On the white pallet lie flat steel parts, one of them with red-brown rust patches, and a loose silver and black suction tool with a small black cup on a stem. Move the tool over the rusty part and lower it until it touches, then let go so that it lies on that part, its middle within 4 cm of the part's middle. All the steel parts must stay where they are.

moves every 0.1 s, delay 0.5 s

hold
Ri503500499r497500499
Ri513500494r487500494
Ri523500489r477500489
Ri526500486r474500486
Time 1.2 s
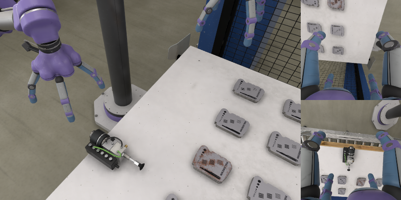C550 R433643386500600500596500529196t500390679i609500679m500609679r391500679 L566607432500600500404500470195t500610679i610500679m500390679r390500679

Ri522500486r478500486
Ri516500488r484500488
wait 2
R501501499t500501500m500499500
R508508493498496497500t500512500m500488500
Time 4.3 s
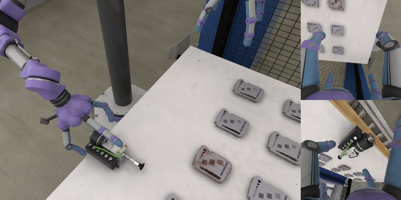C550 R454685367545588488555483582130t500425679i646500657m500575679r354500657 L566607432500600500404500470195t500610679i610500679m500390679r390500679

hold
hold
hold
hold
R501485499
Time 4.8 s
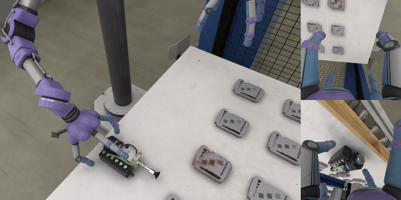C550 R457700366545588488555483581130t500425679i646500657m500575679r354500657 L566607432500600500404500470195t500610679i610500679m500390679r390500679

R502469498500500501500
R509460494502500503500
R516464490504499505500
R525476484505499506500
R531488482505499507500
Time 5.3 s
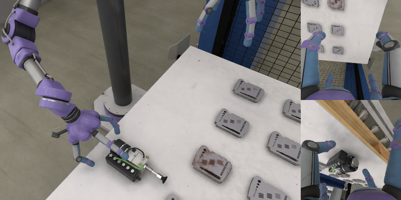C550 R457698366545588487556483581130t500425679i646500657m500575679r354500657 L566607432500600500404500470195t500610679i610500679m500390679r390500679

R534501482505499508500
R534513482505499508500
R528526488504499506500
R517534494501500504500
R506534498
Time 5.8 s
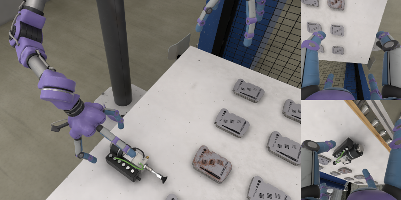C550 R465683360538592493556483581130t500425679i646500657m500575679r354500657 L566607432500600500404500470195t500610679i610500679m500390679r390500679

R502527499499500501500
R501517500
hold
R500502500
hold
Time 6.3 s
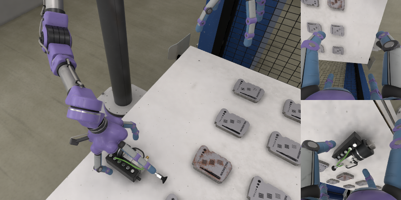C550 R476695355530595499557483581130t500425679i646500657m500575679r354500657 L566607432500600500404500470195t500610679i610500679m500390679r390500679

hold
Rt500507500m500493500
Rt500512500m500488500
Rt500512500m500488500
Rt500512500m500488500
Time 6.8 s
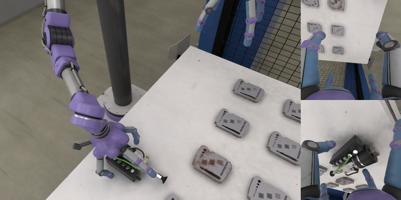C550 R476700355530595498556484581130t500425679i646500657m500575679r354500657 L566607432500600500404500470195t500610679i610500679m500390679r390500679

Rt500512500m500488500
Rt500512500m500488500
Rt500513500m500488500
Rt500505500m500499500
Rt500505498i497500502m500490497r503500502
Rt500513494i493500506m500477492r507500506
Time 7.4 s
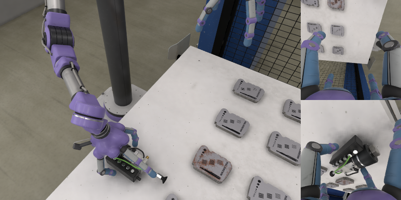C550 R476700355530595498557484581101t500440679i646500657m500561679r354500657 L566607432500600500404500470195t500610679i610500679m500390679r390500679

Rt500520492i492500506m500466488r508500506
Ri492500506m500468488r508500506
R500498500t500521492i492500506m500467488r508500506
R500493500i492500505r508500505
R500487500i492500505r508500505
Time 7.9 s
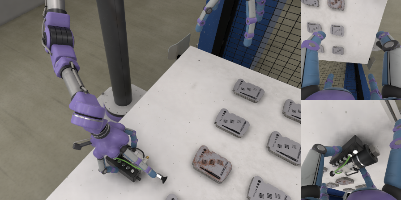C550 R476700355530595498556484581085t500450679i644500659m500555679r356500659 L566607432500600500404500470195t500610679i610500679m500390679r390500679

R502478499i492500505r508500505
R504472498i492500505r508500505
R507466497i492500505m497468488r508500505
R509468496i492500504r509500504
R507479497i491500504r509500504
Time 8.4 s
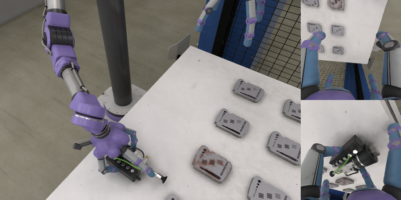C550 R476699355529596498557484581083t500450678i632500668m501553678r368500668 L566607432500600500404500470195t500610679i610500679m500390679r390500679

hold
hold
hold
R503497500500501500500
R516494501499503499500
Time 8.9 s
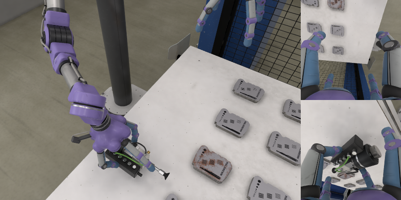C550 R479685354529596498557484581083t500450678i621500674m500553678r380500675 L566607432500600500404500470195t500610679i610500679m500390679r390500679

R533492503498505498500
R548490504497509497500
R555491505496512496500
R557493505495514495500
R558494505494515495500
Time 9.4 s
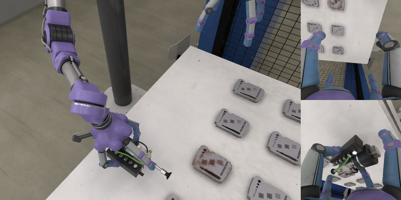C550 R480685354529596498558484580083t500450678i616500676m500553678r384500677 L566607432500600500404500470195t500610679i610500679m500390679r390500679

R559495505494516495500
R559496506494516495500
R558497504494516494500
R558500503494515495500
R556504503495512496500
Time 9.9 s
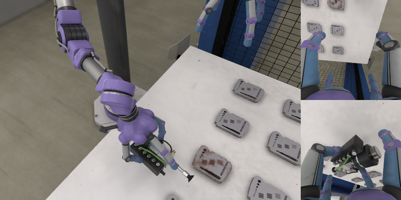C550 R506682355533593486571485569083t500450678i616500677m500553678r384500677 L566607432500600500404500470195t500610679i610500679m500390679r390500679

R553509504495509496500
R540515503496506497500
R527519502
R513519500
R506516501
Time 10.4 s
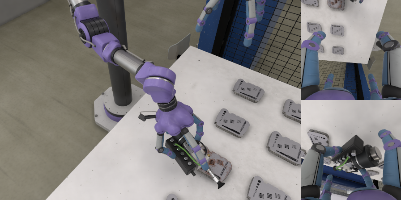C550 R536682357534589469586484549083t500450678i616500677m500553678r385500677 L566607432500600500404500470195t500610679i610500679m500390679r390500679

R502512500
R501508499
R500503499500500500500
hold
hold
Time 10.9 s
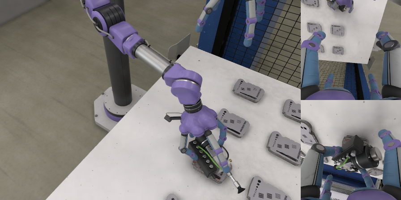C550 R552691358534587464589483543083t500450678i616500677m501553678r385500677 L566607432500600500404500470195t500610679i610500679m500390679r390500679

hold
R501503499t500511497m499483496
Rt500501500i501500500m500499500
Rt500498500m500502500
Rt500496500m499504500
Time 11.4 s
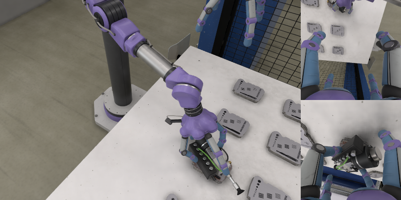C550 R552694359534587465589483543083t500450678i614500677m501553678r385500677 L566607432500600500404500470195t500610679i610500679m500390679r390500679

Rt500489500i507499497m499509500r491500496
Rt500476500i516499491m498523499r484500492
Rt500480500i519499489m499518500r479500488
R500504500i526499484r481500487
Ri527499481m500503500r486500489
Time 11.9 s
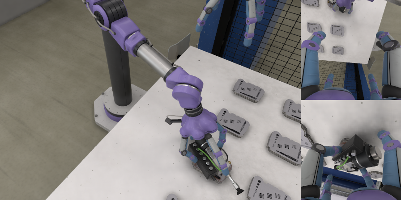C550 R552694359534588465589483543088t500448679i614501677m502555679r385500677 L566607432500600500404500470195t500610679i610500679m500390679r390500679

Ri524499480r490500492
R500495500i516500485
R498484502i502500498
R495475505i494500506r499500499
R492470509
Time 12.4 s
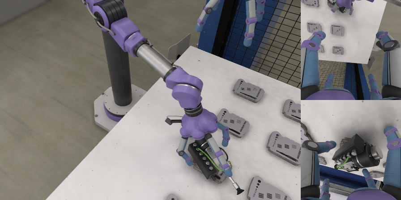C550 R552694358534587464589483543130t500426679i636500665m500575679r362500664 L566607432500600500404500470195t500610679i610500679m500390679r390500679

R489466511
R486463514
R482460518r499500500
R479460522
R478464523
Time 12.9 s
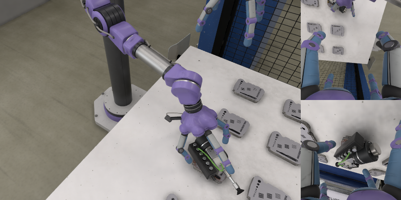C550 R551687360534587464589483543130t500425679i648500656m500575679r355500658 L566607432500600500404500470195t500610679i610500679m500390679r390500679

R482473519
R490486510
R497496503
hold
hold
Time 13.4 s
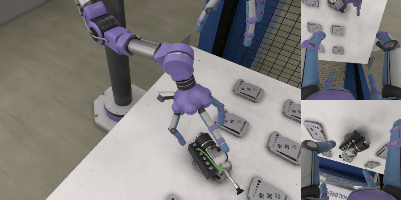C550 R542668369535586463589483543130t500425679i644500659m500575679r353500657 L566607432500600500404500470195t500610679i610500679m500390679r390500679

hold
hold
hold
hold
hold
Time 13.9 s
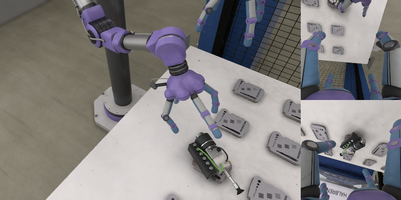C550 R538662373534587464589483543130t500425679i644500659m500575679r354500657 L566607432500600500404500470195t500610679i610500679m500390679r390500679

hold
hold
hold
hold
hold
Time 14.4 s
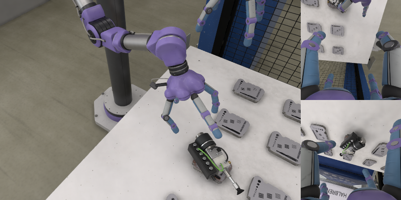C550 R538662373534587464589483543130t500425679i644500659m500575679r354500657 L566607432500600500404500470195t500610679i610500679m500390679r390500679

hold
hold
hold
hold
hold
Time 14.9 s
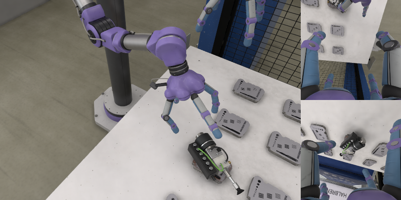C550 R538662373534587464589483543130t500425679i644500659m500575679r354500657 L566607432500600500404500470195t500610679i610500679m500390679r390500679

done
